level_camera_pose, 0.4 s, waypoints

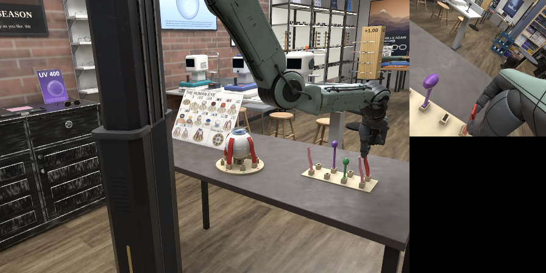R 576 396 1039, -4 100 4, 67 0 74, 7, tips 20 35 148, 22 71 150, 8 52 84, -13 49 75. Base. Camera 1314, -1 29 96, 100 4 0
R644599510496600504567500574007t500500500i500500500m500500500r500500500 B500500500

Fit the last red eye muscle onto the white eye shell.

R644592510496600504567500574000t501515496i502486495m500500495r500501496
